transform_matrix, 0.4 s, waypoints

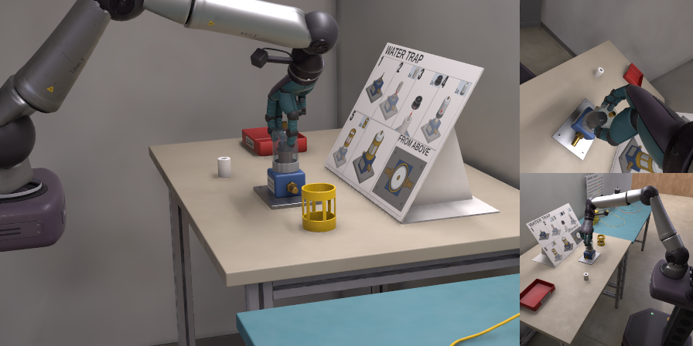R 582 1 121, 0 0 -100, -16 99 0, 41, tips 17 18 124, 24 74 126, 6 74 125, -10 43 56, -22 42 51. Base. Camera 137 -1566 494, 23 94 -26, 97 -25 -3
matrix: -0.986 -0.165 0.000 0.582 -0.165 0.986 -0.004 0.001 0.000 -0.004 -1.000 0.121; gripper: 0.041; thumb: 0.017 0.018 0.124; index: 0.024 0.074 0.126; middle: 0.006 0.074 0.125; ring: -0.010 0.043 0.056; little: -0.022 0.042 0.051
base: 0.000 0.000 0.000

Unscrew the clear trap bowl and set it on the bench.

matrix: -0.883 -0.469 0.000 0.583 -0.469 0.883 -0.003 0.001 0.002 -0.003 -1.000 0.125; gripper: 0.026; thumb: 0.017 0.055 0.112; index: 0.022 0.053 0.120; middle: 0.006 0.055 0.118; ring: -0.010 0.044 0.055; little: -0.021 0.041 0.051
